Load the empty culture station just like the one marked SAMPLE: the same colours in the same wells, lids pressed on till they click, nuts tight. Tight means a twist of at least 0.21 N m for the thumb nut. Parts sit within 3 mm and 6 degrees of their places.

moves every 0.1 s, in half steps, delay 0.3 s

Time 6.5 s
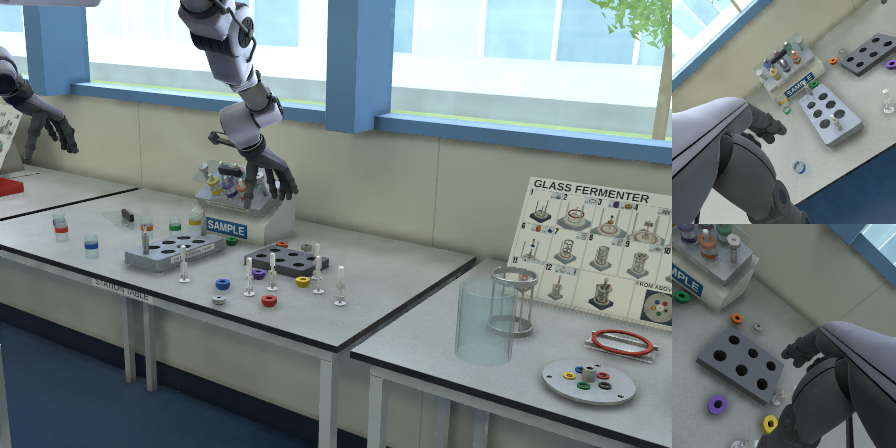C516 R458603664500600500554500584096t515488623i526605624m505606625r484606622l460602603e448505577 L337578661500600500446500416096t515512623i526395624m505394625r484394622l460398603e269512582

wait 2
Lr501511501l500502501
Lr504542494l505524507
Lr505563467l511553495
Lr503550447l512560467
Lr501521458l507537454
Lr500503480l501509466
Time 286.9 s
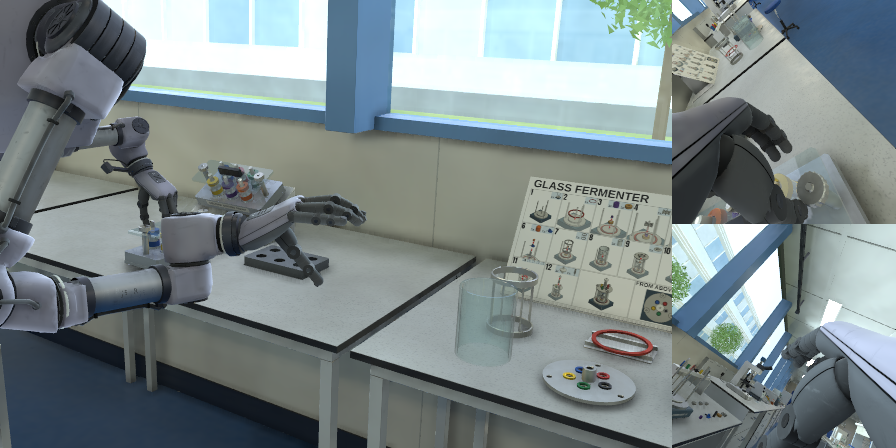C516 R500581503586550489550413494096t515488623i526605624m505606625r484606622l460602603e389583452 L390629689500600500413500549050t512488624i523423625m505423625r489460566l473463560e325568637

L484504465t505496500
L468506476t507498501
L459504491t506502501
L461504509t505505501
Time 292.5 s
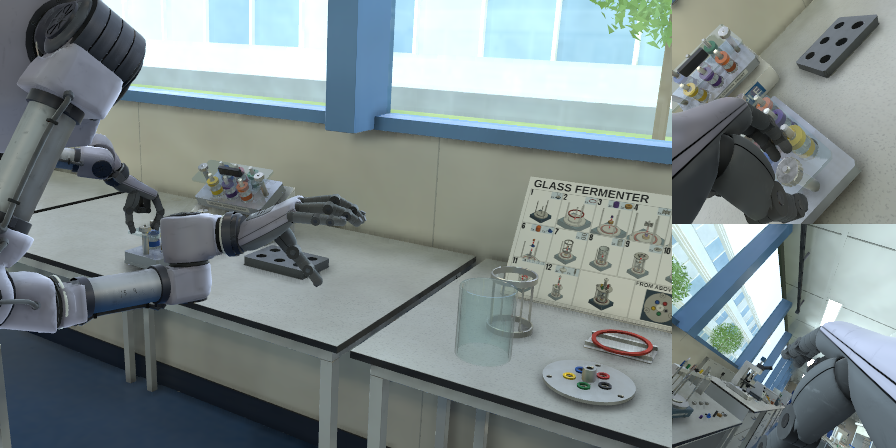C516 R500581503586550489550413494096t515488623i526605624m505606625r484606622l460602603e389582452 L381629688499600499433499426046t515484624i523423625m505423625r489460566l473463560e300563623

L502500500502398502500
L502500500502400502500
L502498500502414502500
L502498500500452502500
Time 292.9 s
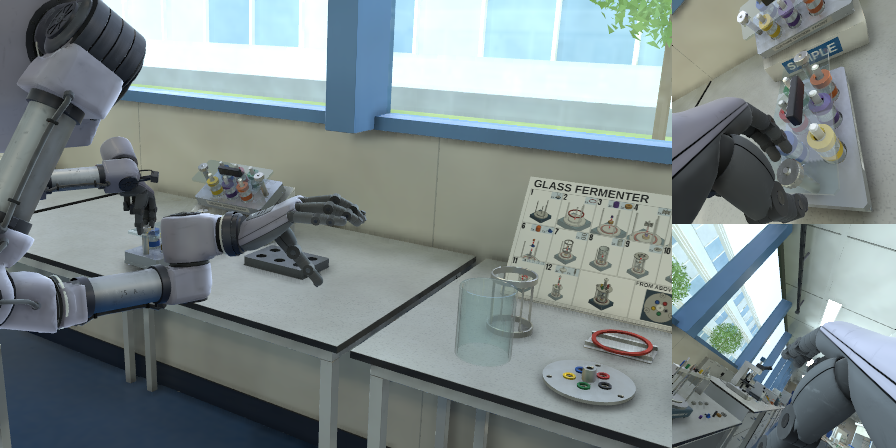C516 R500581503586550489550413494096t515488623i526605624m505606625r484606622l460602603e389583452 L381629688501600499501499400046t515484624i523423625m505423625r489460566l473463560e316583610

L500500500500484502500
hold
hold
Lt500497500i500503500m500503500
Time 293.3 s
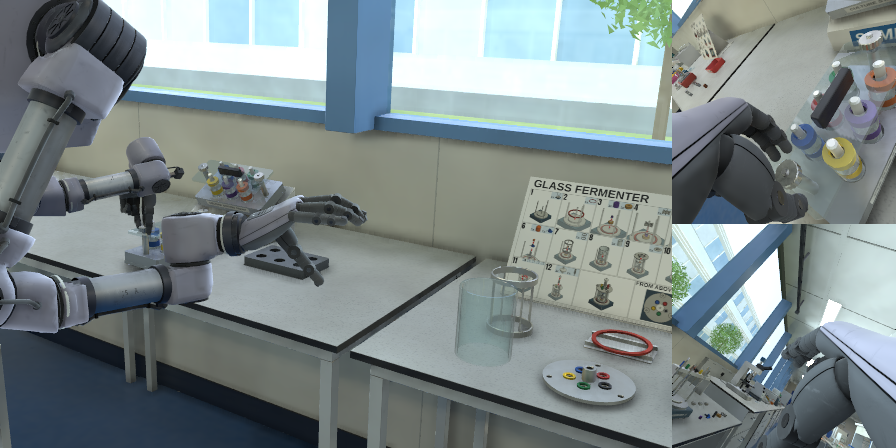C516 R500581503586550489549413494096t515488623i526605624m505606625r484606622l460602603e389583452 L382629689501600500547499412046t515484624i523423625m505423625r489460566l473463560e336591608

Lt500495500i500505500m500505500
L500500498t500495500m500505500
Lt500495500i500505500m500505500
Lt500496500i500505500m500505500
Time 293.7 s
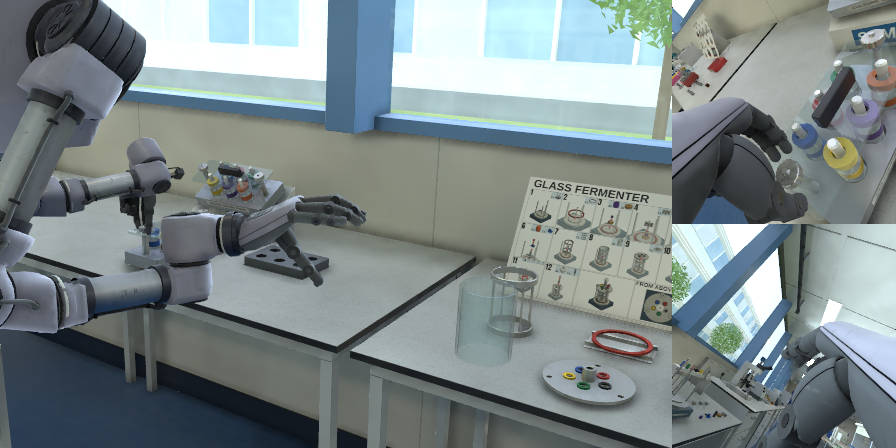C516 R500581503586550489550413494096t515488623i526605624m505606625r484606622l460602603e389582452 L382629689500600500547500412043t515482625i523425625m505425625r489460566l473463560e336591607

Lt500496500i500505500m500505500
Lt500495500i500505500m500505500
Lt500495500i500505500m500505500
Lt500495500i500500499m500505500
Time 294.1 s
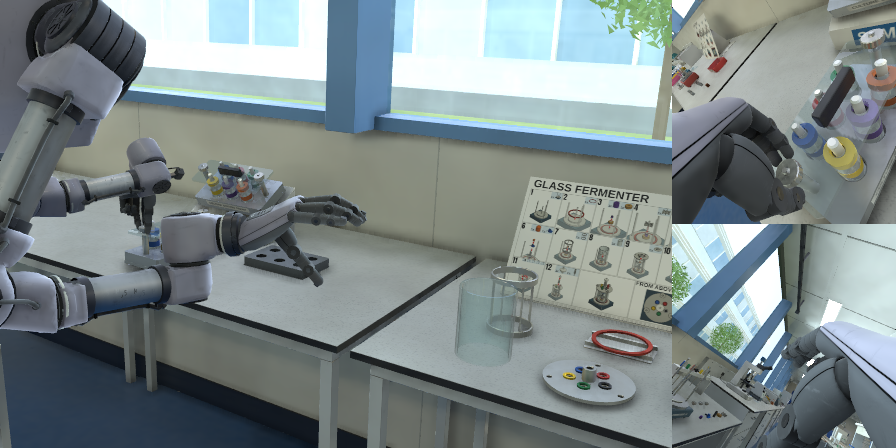C516 R500581503586550489550413494096t515488623i526605624m505606625r484606622l460602603e389582452 L382629688500600500547500412030t515476625i522431625m505431625r489460566l473463560e336591607

Lt500499500i500501500m500501500
Lt501485496i499508498m500507497r500500499l500500499
Lt503471488i499516495m500514493r500500497l500500497
Lt503468486i499518494m500516492
Lt504468487i498518494m500517493r500500497l500500497
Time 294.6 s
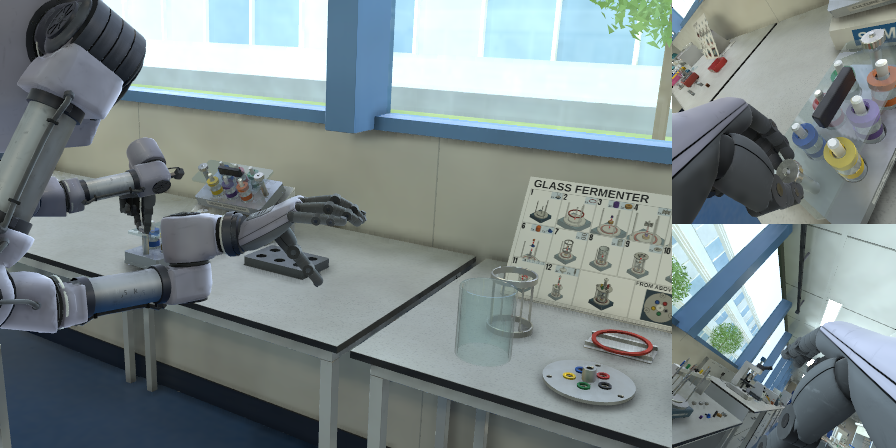C516 R500581503586550489550413494096t515488623i526605624m505606625r484606622l460602603e389582452 L381629688500600500547500412024t515472625i522433625m505435626r489460566l473463560e336591607

Lt504468487i498519494m500517493r500500497l500500498
Lt504467486l500500498
Lt504466485i498519493m500517492r500500497l500500498
Lt505465484i498520493l500499498
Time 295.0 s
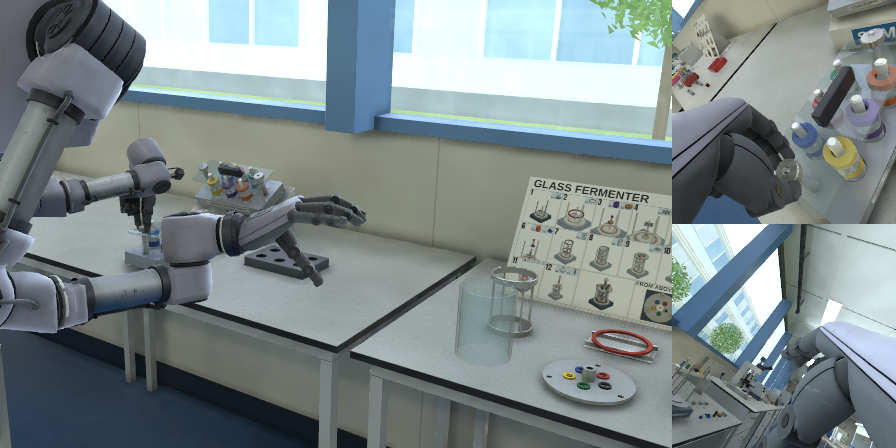C516 R500581503586550489550413494096t515488623i526605624m505606625r484606622l460602603e389582452 L382629688500600500547500412019t515470624i522435625m505436625r489460563l473462556e336591607

Lt505464483r500499497l500499498
Lm500518491r500499497l500499498
L500500500500514500500t505463482i498521492l500499498
L498500500500550500500i498522492m500519491r500499498
L498500500500582500500t506460480i498523491m500520490l500499499
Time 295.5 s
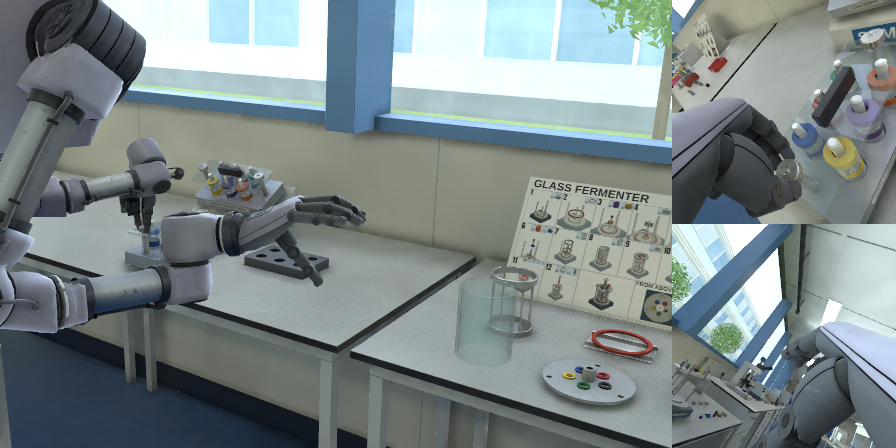C516 R500581503586550489550413494096t515488623i526605624m505606625r484606622l460602603e389582452 L382629688500600500547500412019t515470624i522435625m505437625r488459558l473462553e336591607

L498500500500594500500t506457477i498525490m500522489r500498499l500499499
L500500500500598500500
L500500500500598500500m500521489
L500500500498598500500
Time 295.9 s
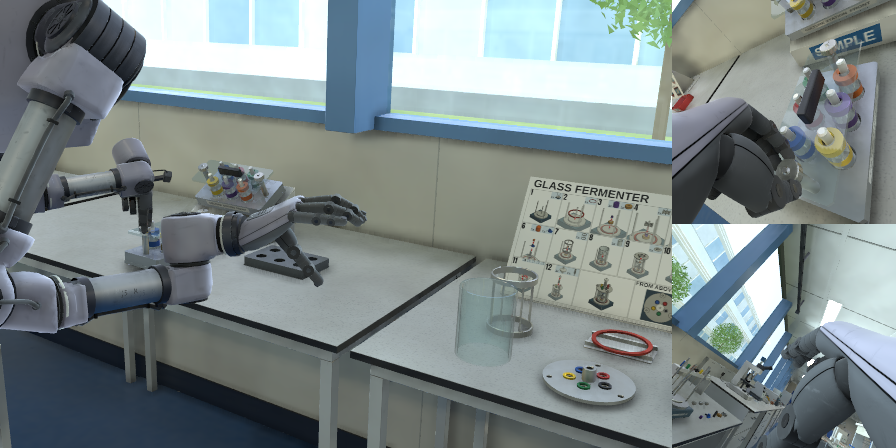C516 R500581503586550489550413494096t515488623i526605624m505606625r484606622l460602603e389582452 L381629688500600500508500400019t515470624i522435625m505437625r488458556l472460551e326588607

L500500498498598498500
L500500498498596498500
L502500498498588498500
L502500496498582498500
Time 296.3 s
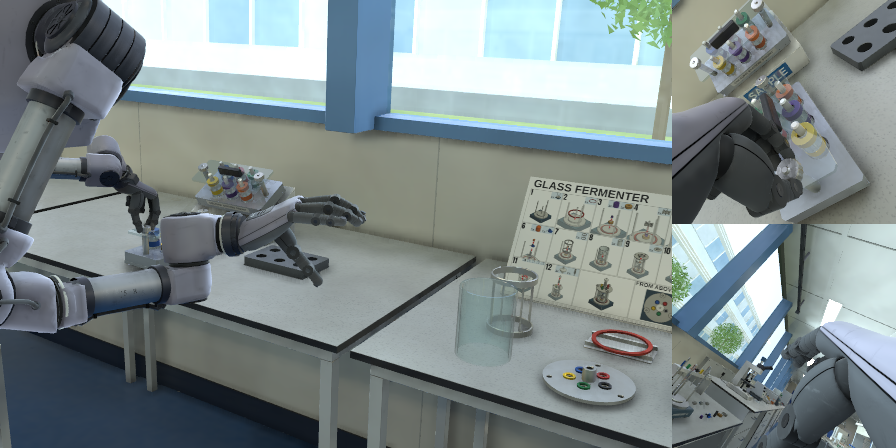C516 R500581503586550489550413494096t515488623i526605624m505606625r484606622l460602603e389582452 L381629688499600500441499419018t517469624i522435625m505437625r488457555l472460551e305572617

L500498498500558500500t499459478
L500498500500534500500
L500498498498524500500
L500500498500492500500t495460478
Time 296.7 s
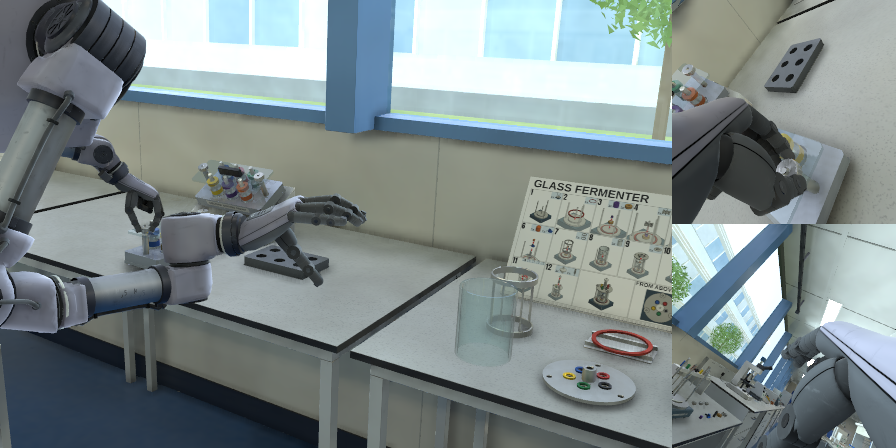C516 R500581503586550489550413494096t515488623i526605624m505606625r484606622l460602603e389582452 L381629688500600500407500463017t521468624i522436625m505437625r488457555l472460551e300556630

hold
hold
Lt496460478
hold
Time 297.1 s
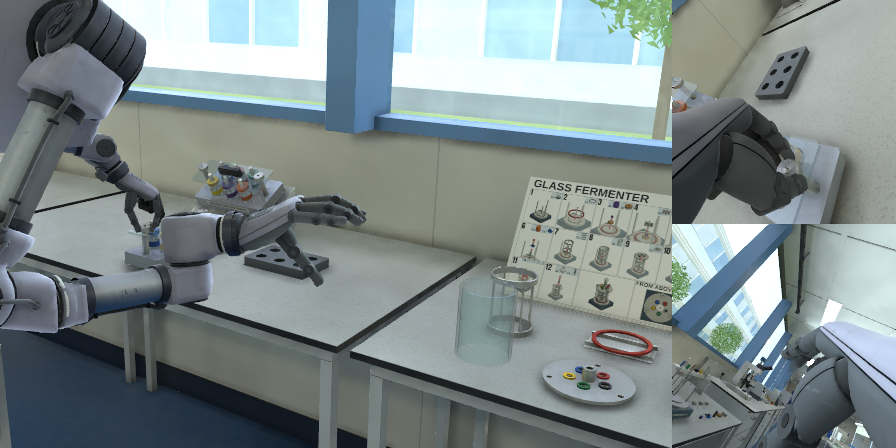C516 R500581503586550489550413494096t515488623i526605624m505606625r484606622l460602603e389582452 L381629688500600501404500471016t521468624i522436625m505437625r488457555l472460551e301555631

Lt497478492i499512496m500511495
Lt501500500i500501500m500501500
Lt500501500i500499500m500499500
hold
Lt499500500i500499500m500499500
hold
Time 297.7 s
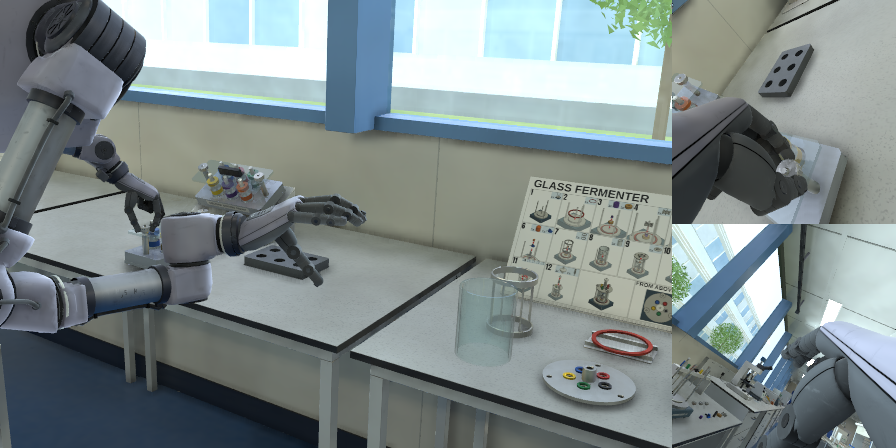C516 R500581503586550489550413494096t515488623i526605624m505606625r484606622l460602603e389582452 L381629688500600501404500471019t522470624i522435626m505436625r488457555l472460551e300555631

Lt498504500i500496500m500496500
Lt495509500i501492500m500491500r500502504l500501504
Lt494510500i501494500m500491500r500503506l501502506
Lt496505500i500497500m500496500r500502507l501502506
Lt498501500r500501506l500501504
Lt499499500i500501500m500502500l500500503
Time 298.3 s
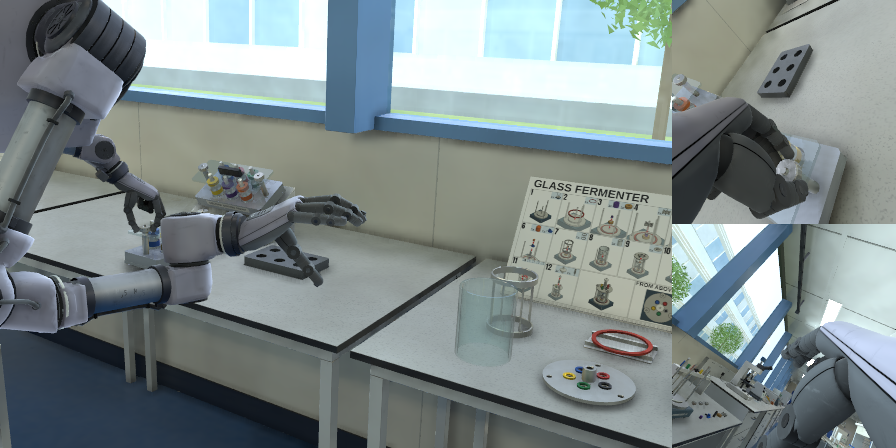C516 R500581503586550489550413494096t515488623i526605624m505606625r484606622l460602603e389582452 L381629688500600501404500471029t520475624i523430626m505431625r488457556l472460551e300555631

L502494498t499499500r500500503l500500502
L507480492
L515466481r500500501
L528454468
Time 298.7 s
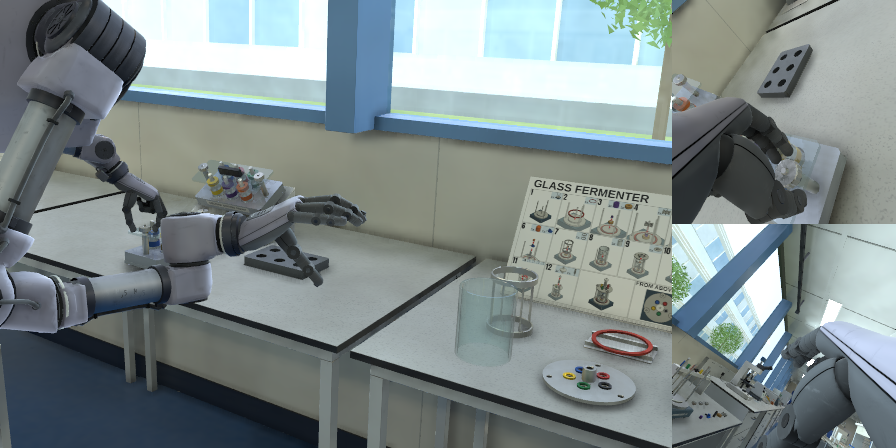C516 R500581503586550489550413494096t515488623i526605624m505606625r484606622l460602603e389582452 L381629688500600501404500471038t516480624i523427626m505427625r489460564l473462558e300555631

L541446453
L550440439
L553440431498500500500
L555442426
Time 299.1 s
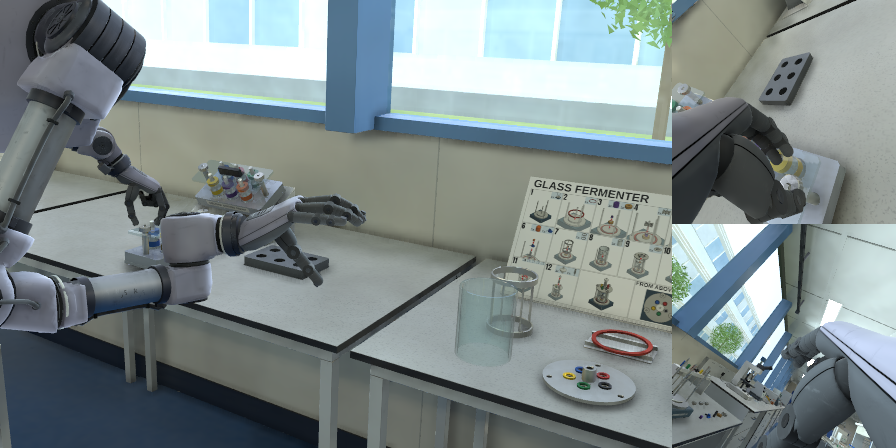C516 R500581503586550489550413494096t515488623i526605624m505606625r484606622l460602603e389582452 L384623684500600501404500471036t515479624i523428626m505428625r489460566l473462559e298550633

L555446428
L555452432
L546466445
L537478458
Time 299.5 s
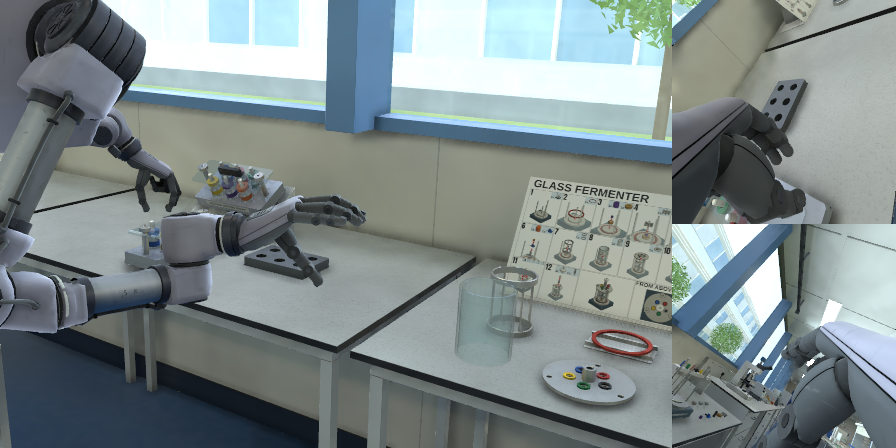C516 R500581503586550489550413494096t515488623i526605624m505606625r484606622l460602603e389582452 L395610671499600500404500471036t515479624i523428626m505428625r489460566l473462559e298549634

L522490473
L509496489
hold
hold
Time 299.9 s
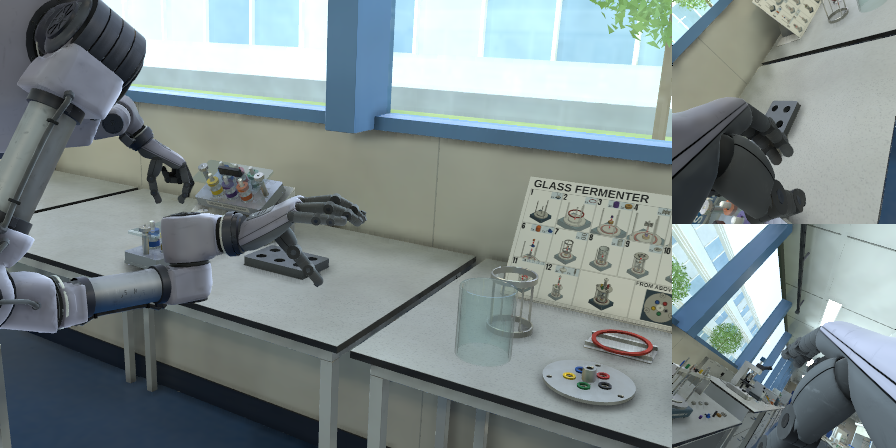C516 R500581503586550489550413494096t515488623i526605624m505606625r484606622l460602603e389583452 L405602659500600500404500471036t515479624i523428626m505428625r489460566l473462559e307568624

hold
hold
hold
hold
